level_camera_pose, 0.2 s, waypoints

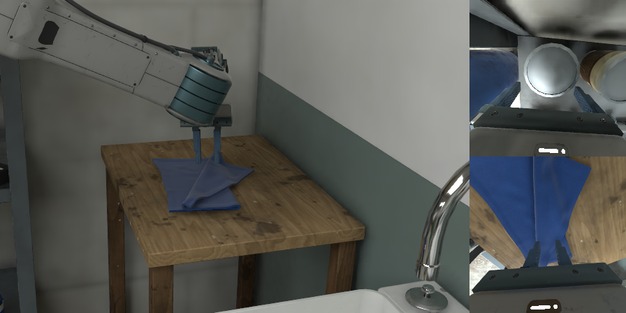R -37 513 1350, 7 99 -15, 100 -7 -4, 30. L -1258 458 1220, 0 100 0, 94 0 33, 110. Camera 1439, 2 35 94, 100 -4 0
R491628587507599485600493496030 L186615555500600500594500533110

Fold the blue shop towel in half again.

R500629602507600497598492483030 L185615555500600500594500533110
